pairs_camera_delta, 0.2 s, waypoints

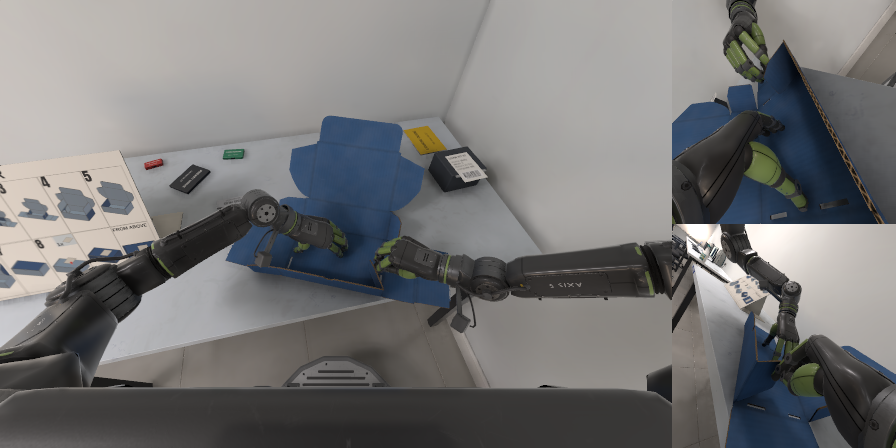R 103 101 608, -52 27 81, -74 -62 -27, 0, tips 15 55 119, 25 44 123, 4 49 124, -13 51 122, -27 53 109. L -41 73 686, 5 45 89, -100 -4 8, 96, tips 15 17 120, 21 -101 125, 4 -106 125, -13 -107 122, -28 -104 102. Base. Head 0 55. Camera 1419, 0 -57 -82

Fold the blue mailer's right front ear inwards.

R: position x=-12 y=+3 z=+0 rotation rx=-0.1 ry=+0.0 rz=+0.0 thumb thumb_x=+4 thumb_y=+22 thumb_z=-13 index index_x=-5 index_y=-12 index_z=-6 middle middle_x=+1 middle_y=-8 middle_z=-4 ring ring_x=+0 ring_y=+0 ring_z=+0 | L: position x=-3 y=+7 z=+7 rotation rx=+0.1 ry=-1.7 rz=+1.3 grip=-6 thumb thumb_x=+0 thumb_y=+0 thumb_z=+0 index index_x=+1 index_y=+10 index_z=+2 middle middle_x=+0 middle_y=+0 middle_z=+0 ring ring_x=+0 ring_y=+0 ring_z=+0 little little_x=+0 little_y=+0 little_z=+0 | base forward=+0 left=+0 turn_left=+0.0
